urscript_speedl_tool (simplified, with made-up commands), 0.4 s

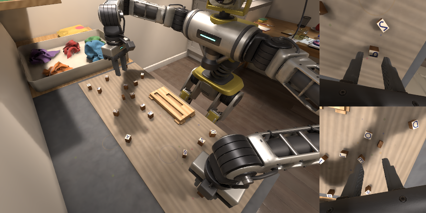R -161 354 542, 0 100 0, -44 0 -90, 35. L 133 445 107, 0 100 0, 70 0 -71, 35. Base. Camera 513, 1 73 68, 100 -2 0

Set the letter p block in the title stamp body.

right: speedl(in_tool([-0.068, -0.050, 0.036, -0.01, 0.00, 0.64]), a=5)
right: rq_move(175)
left: speedl(in_tool([0.000, 0.000, 0.000, 0.00, 0.00, 0.00]), a=5)
left: rq_move(175)
set_base([0.000, 0.000, 0.000])
